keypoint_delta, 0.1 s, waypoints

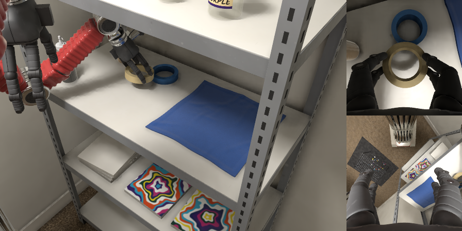R -246 347 495, 0 100 0, -14 0 99, 126, tips 18 -74 147, 18 74 147, -18 74 147, -18 -74 147. L -123 659 998, 34 91 23, 57 0 -82, 74, tips 19 46 148, 18 -44 148, -18 -52 147, -18 57 146. Camera 1669, 0 66 75, 100 0 0

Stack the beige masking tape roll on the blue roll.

R500500500 L526498511493499524499500491t499495500i500517498m500524499r500471499
